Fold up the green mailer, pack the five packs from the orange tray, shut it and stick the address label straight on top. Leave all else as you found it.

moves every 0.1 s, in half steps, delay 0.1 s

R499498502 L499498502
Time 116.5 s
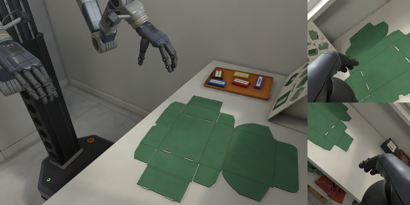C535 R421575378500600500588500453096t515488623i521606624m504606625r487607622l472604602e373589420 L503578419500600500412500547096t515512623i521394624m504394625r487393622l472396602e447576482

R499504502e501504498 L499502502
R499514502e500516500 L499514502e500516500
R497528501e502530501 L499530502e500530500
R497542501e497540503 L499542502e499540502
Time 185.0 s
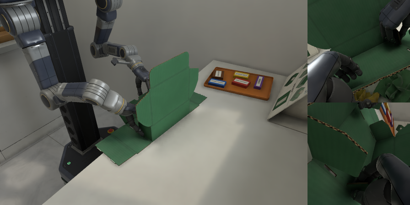C535 R489636400529591470572500569000t513539624i520552624m505552626r487552622l473553609e399616434 L491631450506591458431534564048t515484624i521422626m504421626r488421622l473419609e422611548

hold
Lt500497500i500505500m500505500r500504500l500505500
Lt500496500r500505500l500506500
Li500505500m500505500r500505500l500506500
Lt500496500i500506500m500505500r500505500l500505500
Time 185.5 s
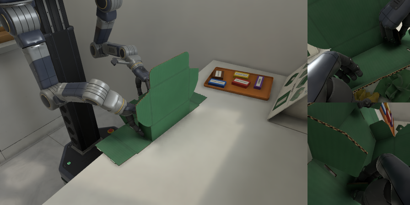C535 R489636400529591470572500569000t513539624i520552624m505552626r487552622l473553609e399616434 L491631450506591458431534564041t515482624i521426626m504425626r488425622l473424609e422611548

Lt500496500i500506500m500505500r500505500l500505500
Li500506500m500505500r500505500l500505500
Lt500496500i500506500m500506500r500505500l500505500
Lt500496500i500506500m500506500r500505500l500505500
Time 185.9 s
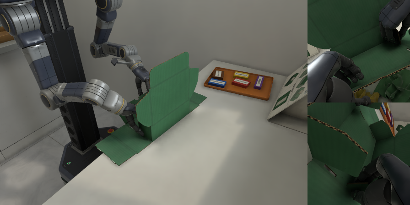C535 R489636400529591470572500569000t513539624i520552624m505552626r487552622l473553609e399616434 L491631450506591458431534564031t515478624i521433626m504431626r488430622l472430609e422611548

Rr501496498l499500500 Lt500496500i500506500m500506500r500505500l500505500
Lt500496500i500506500m500506500r500505500l500505500
Lt500496500i500506500m500506500r500505500l500505500
Lt500496500i500506500m500506500r500505500l500505500
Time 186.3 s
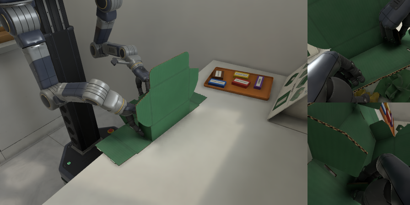C535 R489636400529591470572500569000t513539624i520552624m505552626r487552622l472553609e399616434 L491631450506591458431534564019t515473624i521440626m504439626r488437622l472436609e422611548

Lt500496500i500506499m500506499r500505500l500505500
Lt500495500i500507499m500501499r500505500l500505500
Lt500495500r500505500l500505500
Rt505516494l501499500 Lt499495500i501500500r500505500l500505500
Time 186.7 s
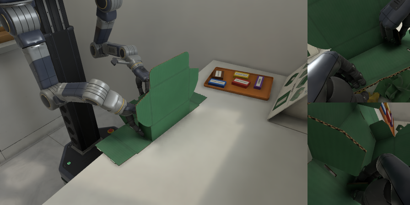C535 R489636400529591470572499569000t513539624i520552624m505552626r487552622l472553609e399616434 L491631450506591458431534564009t516468624i521447626m504443625r488443622l472442609e422611548

Lt500499500i500501500r500506500l500505500
Lt501487496i499508497m500503499r500503499
Lt503475490i499514494m500507498r501506498
Lt504466484i499518491m500509496r501508496
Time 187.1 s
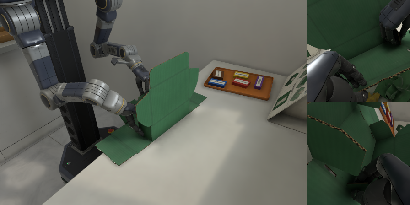C535 R489636400529591470572499569000t513539624i520552624m505552626r487552622l473553610e399616434 L491631450507590458432535564004t515465624i521448625m504443624r487444623l472448609e422611548

Lt503471486i498519491
Li498520491m500509496r501509496l501502500
Lm501509496l501502499
Li498520490
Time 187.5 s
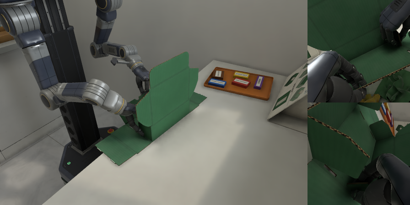C535 R489636400529591470572499569000t513539624i520552624m505552626r487552622l473553610e399616434 L491630450507590457432536564000t515461623i521448626m504444624r487444622l472448609e422611548

L497508503l501502499
L497506501505500504500
R496516500 L502500494508500508500
L509494489512500512500
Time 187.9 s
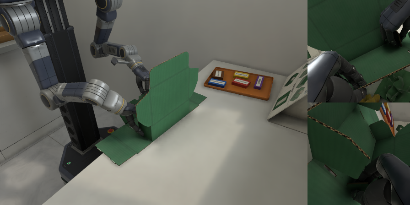C535 R489636400529591470572499569000t513539624i520552624m505552626r487552622l473553610e399616434 L491630450507590458432535564000t515462623i520448625m505445624r487445622l472449609e422611547

L514492487517500520500
R496514500 L514494487524500525500
L514496488528500527500r501505498l500501500
R496512500 L511498489527498529500
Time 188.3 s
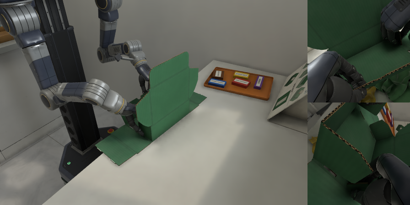C535 R489636400529591470572500569000t513539624i520552624m505552626r487552622l473553610e399616434 L493628447493595471429516568000t515462623i520449625m505447624r487447621l472449609e441617537

R496510500 L511500489525498528500
L511502489526500526500
R496508500 L509502489528500527500
L509504489527500529500
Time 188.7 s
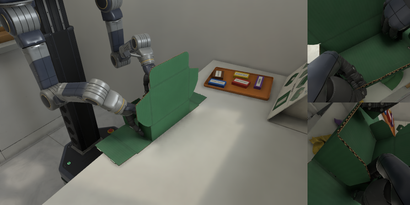C535 R489636400529591470572500569000t513539624i520552624m505552626r487552622l473553610e399616434 L496628445475596488428489569000t515462623i520449625m505447624r488447622l472450609e460617526

R496506498 L509506489527500529500
L508506491526498526500
R498506499502498501500 L499504497516496518500
R498506499502494501500 L490502504508492508500
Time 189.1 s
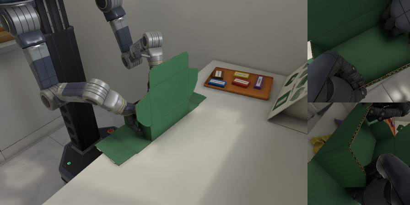C535 R489636400529591470572500570000t514539624i520552624m505552626r487552622l473552610e400616433 L498627443457590504432465564000t515462623i520449625m505447624r488447622l472450609e473613517

R497506501500494500500 L484502506503492503500
R498506499500494500500 L484502506502492501500
R499506497499492502500 L486502507502490501500
R499506497499492502500 L487504505501490503500
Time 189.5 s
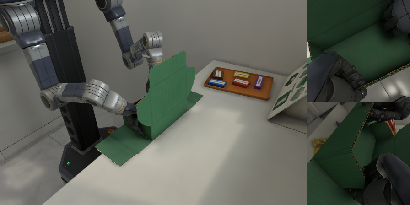C535 R489636400530591472568500574000t514539624i520553624m505552626r487552621l473552610e400616432 L495627444456590503429463560000t515462623i520449625m505447624r488447622l472450609e471614518

R501506498502494501500t503516494m500493497r501497499l499500500 L487504505501492503500
R501508498502494501500t503515495r501498499l500499499 L487504505502492501500
R501512498500496500500
R501518498l499499500 L494504504
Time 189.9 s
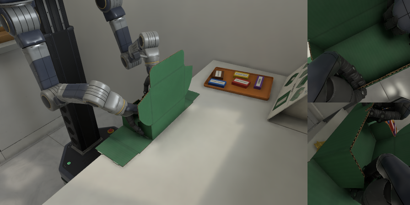C535 R489636400532591474564500577000t514539624i520553624m504552626r488552621l473552609e401615431 L493627444456590500425464556000t515462623i520449625m505447624r488447622l472450609e469614519

hold
hold
hold
R499518497493502495500r500499500l501499500
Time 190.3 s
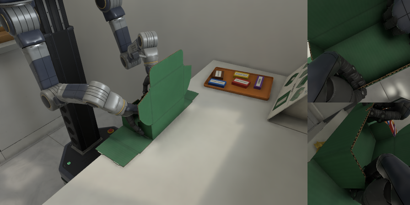C535 R489636400532591474563500577000t514539624i520552624m504552625r488552621l472551610e401615432 L492627444456590500425464556000t515462623i520449625m505447624r488447622l472450609e469615519

R496520498488502488500
R496520498485502485500t502514495i500496499m500495498l501498499
R497520497486502483500 Lt504473488r500504498l499502500
R497520497484504482500
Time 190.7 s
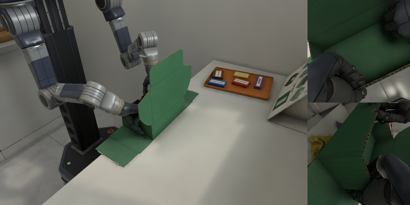C535 R489636401543583465564499577000t514538624i520551624m504552626r488552622l472551609e395617437 L492627444456590500425464556000t515462623i520449625m505447624r488447622l472450609e469615519

R497520497483504484500
R497520497483502484500 Lt504473487l500500499
R497520497484502482500
R497520497484504482500
